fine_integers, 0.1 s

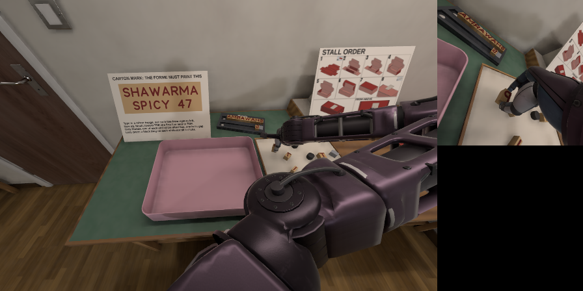R 177 -509 77, 1 -3 -100, 35 -94 3, 14, tips 13 19 104, 13 54 105, 6 37 54, -8 33 50, -17 33 45. Base. Head -49 49. Camera 99 -62 524, 43 -50 -75, -76 -65 0
17702,-50885,7717,30608,5521,43,1359,1288,1923,10443,1257,5420,10546,586,3665,5439,-777,3326,4972,-1738,3288,4486,0,0,0,-8596,8488

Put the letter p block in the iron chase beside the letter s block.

23068,-53936,9013,29824,6129,364,0,1478,3833,9932,1566,3600,9932,586,3766,5264,-833,3385,4866,-1733,3388,4401,-8,-7,-1,-8578,8488
